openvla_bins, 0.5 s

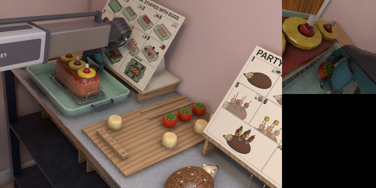R -195 -100 1446, -9 83 55, -84 -36 40, 44, tips 16 18 121, 24 77 123, 6 76 123, -8 29 64, -17 31 56. Base. Camera 731, 12 -85 -52

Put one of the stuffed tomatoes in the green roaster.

127 136 132 128 128 128 80 128 128 128 128 128 128 128 128 128 128 128 128 128 128 128 128 128 128
